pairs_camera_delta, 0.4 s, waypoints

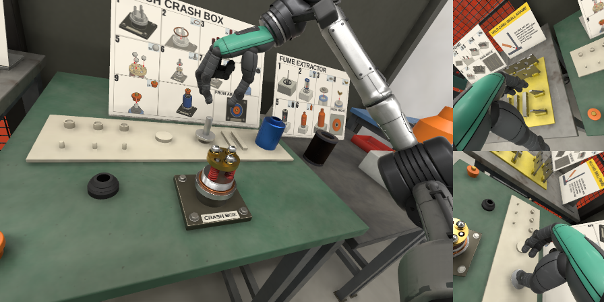R -10 -102 412, -27 81 51, -96 -17 -24, 30, tips 15 24 124, 24 70 125, 6 70 125, -10 40 66, -21 39 60. L -235 -110 17, -27 81 51, 61 56 -56, 96, tips 15 12 123, 21 -106 124, 4 -106 125, -13 -107 122, -28 -104 102. Base. Head -42 14. Camera 269, 27 -81 -51

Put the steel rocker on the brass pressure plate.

R: position x=-14 y=-3 z=+52 rotation rx=-0.1 ry=+1.8 rz=+1.1 thumb thumb_x=+0 thumb_y=+0 thumb_z=+0 index index_x=+0 index_y=+0 index_z=+0 middle middle_x=+0 middle_y=+0 middle_z=+0 ring ring_x=+0 ring_y=+1 ring_z=-1 little little_x=+0 little_y=+0 little_z=+0 | L: position x=+0 y=+1 z=+0 | base forward=+0 left=+0 turn_left=+0.0
